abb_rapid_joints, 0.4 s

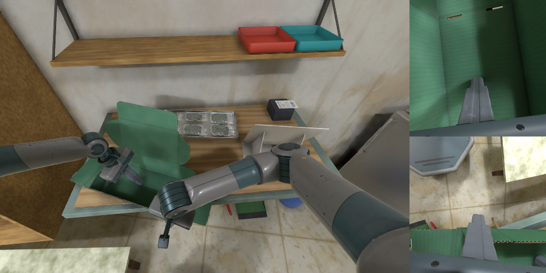R joints 60 5 -99 119 -132 87 -48, 357 122 867, 11 19 -98, 30 93 22, 0. L joints 68 58 -97 105 84 -53 -63, 531 279 850, 3 -33 -94, -95 29 -12, 0. Torso joints 813. Base. Head 0 46. Camera 132 2 1540, 69 0 -72, 0 -100 0
T_ROB_R: MoveAbsJ [60.3,5.3,-99.0,118.5,-132.1,87.1,-47.7], vmax, fine, tool0;
T_ROB_R: g_MoveTo 0.0;
T_ROB_L: MoveAbsJ [67.9,57.6,-97.1,104.5,84.1,-53.3,-63.0], vmax, fine, tool0;
T_ROB_L: g_MoveTo 0.0;
Set_torso [813.4];
Set_base [0.0,0.0,0.0];
Set_head [-0.1,45.9];

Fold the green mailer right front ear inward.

T_ROB_R: MoveAbsJ [61.5,8.4,-98.1,116.7,-130.6,83.8,-51.9], vmax, fine, tool0;
T_ROB_R: g_MoveTo 0.3;
T_ROB_L: MoveAbsJ [66.9,56.9,-97.4,103.5,84.1,-52.3,-63.7], vmax, fine, tool0;
Set_torso [812.4];
